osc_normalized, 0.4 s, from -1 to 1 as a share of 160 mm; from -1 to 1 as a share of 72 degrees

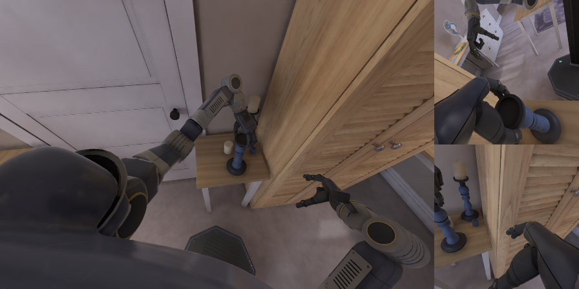R 382 -188 984, 9 49 -87, 98 -18 0, 96, tips 15 -12 123, 23 106 124, 6 106 125, -10 40 66, -22 39 60. L 522 82 985, 0 -1 -100, 45 89 0, 66, tips 16 -6 124, 24 -86 125, 7 -87 125, -10 -42 56, -22 -41 51. Base. Camera 101 29 1496, 55 23 -80, 39 -92 0

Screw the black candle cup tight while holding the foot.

[-0.002, 0.001, 0.001, 0.000, 0.000, 0.000, -1.00, 0.000, 0.000, 0.000, 0.000, 0.000, 0.000, 0.000, 0.000, 0.000, 0.000, 0.000, 0.000, 0.000, 0.000, 0.000, 0.000, 0.000, -0.004, 0.004, 0.002, 0.013, -0.41, 0.010, 0.097, 0.004, 0.009, -0.050, 0.000, 0.003, -0.043, 0.003, 0.000, 0.000, 0.000, 0.000, 0.000, 0.000, 0.000, 0.000, 0.000]
